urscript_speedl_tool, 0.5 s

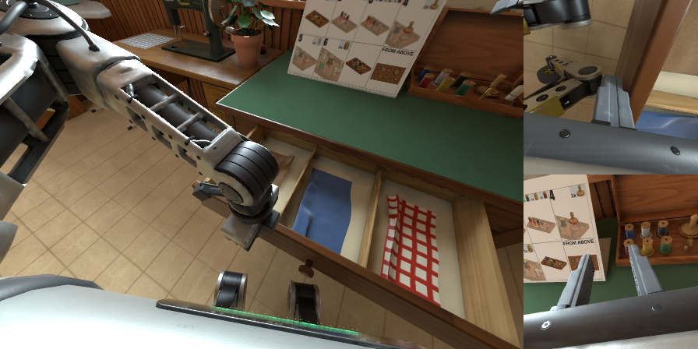R 491 65 459, 30 37 88, 95 0 -33, 40. L -13 374 138, 2 100 3, 49 -4 87, 0. Base. Head 8 52. Camera 1103, 0 79 62, 100 0 0

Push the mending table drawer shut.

speedl(in_tool([0.001, -0.001, 0.000, 0.00, 0.00, 0.00]), a=5) # right
rq_move(161) # right
speedl(in_tool([0.001, 0.101, 0.010, -0.32, 0.01, 0.00]), a=5) # left
rq_move(254) # left
set_base([0.000, 0.000, 0.000])
set_head([0.00, 0.00])
